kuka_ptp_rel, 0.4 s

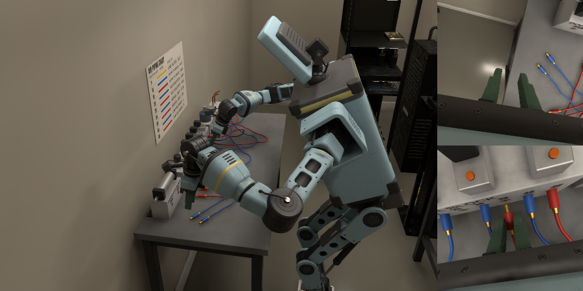R joints 88 43 -72 101 50 -77 55, 588 -222 48, 42 1 -91, 2 -100 0, 13. L joints 77 69 -35 105 77 -103 28, 486 446 187, 17 0 -99, 2 -100 0, 28. Torso joints 417. Base. Camera 148 1340 916, 22 -85 -48, -97 -23 -4

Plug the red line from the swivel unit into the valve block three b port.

R: PTP_REL {A1 0.46, A2 -1.43, A3 0.23, A4 -3.14, A5 -0.01, A6 0.91, A7 -1.61}
R: GRIP(0.0)
L: PTP_REL {A1 0.04, A2 -0.09, A3 -0.04, A4 -0.13, A5 -0.06, A6 -0.02, A7 -0.06}
